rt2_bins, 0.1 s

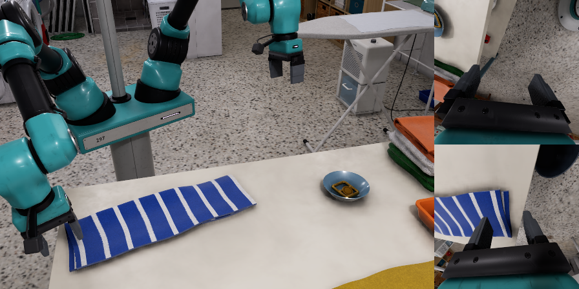R 725 -445 939, 3 19 -98, -17 -97 -19, 59. L 623 261 1067, 19 -3 -98, -97 17 -19, 92. Camera 1377 -511 1513, -69 48 -54, 58 81 -2

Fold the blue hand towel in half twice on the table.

0 128 128 128 128 128 128 96 128 128 128 128 128 128 5
